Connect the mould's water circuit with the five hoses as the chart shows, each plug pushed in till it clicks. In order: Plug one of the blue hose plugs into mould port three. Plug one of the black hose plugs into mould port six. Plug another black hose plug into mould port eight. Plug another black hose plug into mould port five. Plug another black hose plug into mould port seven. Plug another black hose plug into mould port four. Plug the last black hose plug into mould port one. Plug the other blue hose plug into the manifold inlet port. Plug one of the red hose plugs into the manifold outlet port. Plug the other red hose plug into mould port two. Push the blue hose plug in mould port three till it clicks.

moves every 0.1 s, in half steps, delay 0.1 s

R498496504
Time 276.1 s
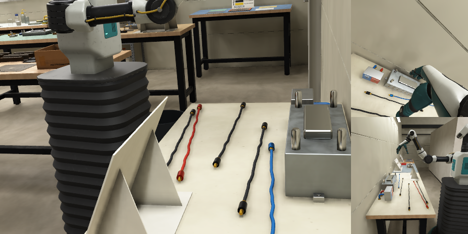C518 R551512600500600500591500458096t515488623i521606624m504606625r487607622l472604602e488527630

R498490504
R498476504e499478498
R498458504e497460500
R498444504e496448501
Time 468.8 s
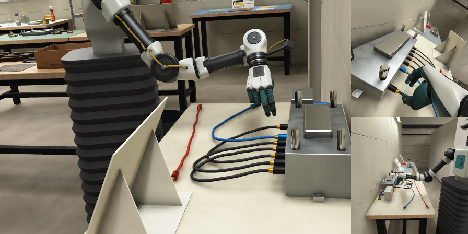C518 R562605589518598496482499402027t515526624i524568625m506568625r490541566l479539560e483580636

R468484564496440503500
R483498565496434503500
R489504564496434503500
R493506563496434501500
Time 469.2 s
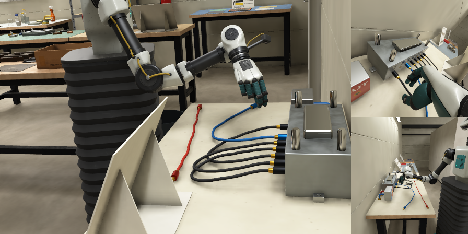C518 R558604602516599501525497403027t515526624i524568625m506568625r490541566l479539560e470587637

R492506559498438498500
R493506555498442498500
R494504548498450498500
R496502540498458498500
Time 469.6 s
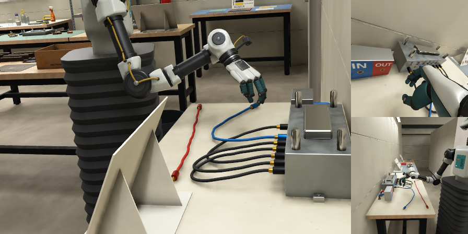C518 R557605612515599505561494421027t515526624i524568625m506568625r490541566l479539560e460590637

R496500531500466500500
R497500525500474500500
R498500521500480500500
R497500517500486498500
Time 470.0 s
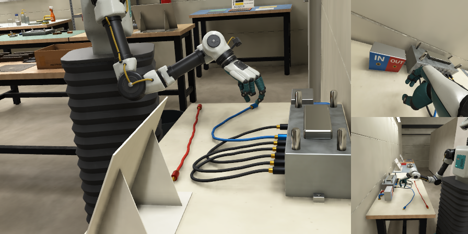C518 R556606617514599507574494433027t515526624i524568625m506568625r490541566l479539560e457590635

R498498511500492498500
hold
hold
hold
B501503500
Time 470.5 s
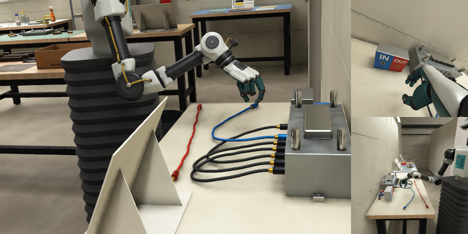C518 R556606619515599508577493437027t515526624i524568625m506568625r490541566l479539560e455591635

B502512500
B504525499
B506538499
B508549499
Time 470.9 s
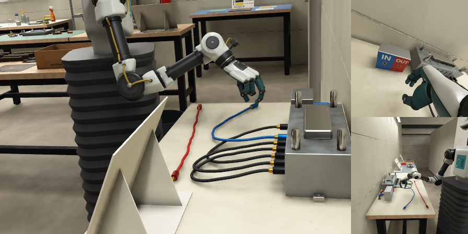C518 R557606624515599508577494437027t515526624i524568625m506568625r490541566l479539560e457591646

B509557499
B510562499
B511564499
B511562499
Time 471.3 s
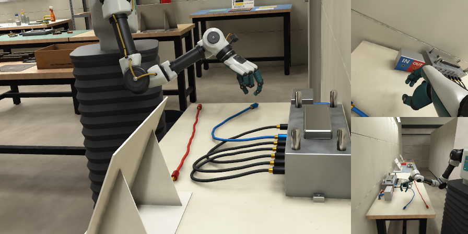C518 R560606651515599507577493437027t515526624i524568625m506568625r490541566l479539560e460591671

B510558498
B508550499
B507542499
R497498497500500500500 B505530499
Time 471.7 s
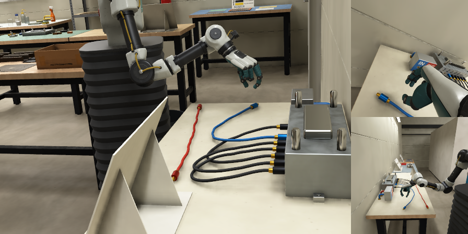C518 R563606671515599507577493436027t515526624i524568625m506568625r490541566l479539560e462591687

B502516500
hold
hold
hold
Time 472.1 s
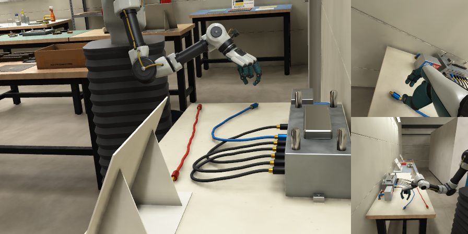C518 R564606679515599507577493436027t515526624i524568625m506568625r490541566l479539560e463590695

hold
hold
hold
hold
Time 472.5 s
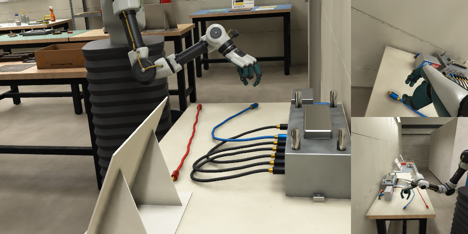C518 R564606678515599507577493436027t515526624i524568625m506568625r490541566l479539560e463591696

hold
hold
R500522500500502500500
R500546502500506500500
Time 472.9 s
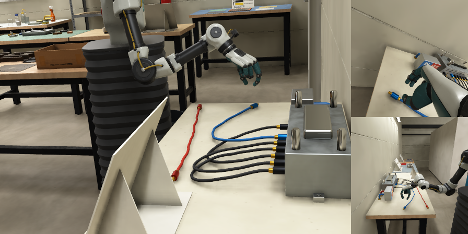C518 R564606678515599507577493436027t515526624i524568625m506568625r490541566l479539560e463591696

R500568502500508500500
R500572500500508500500
R500566500
R500556502
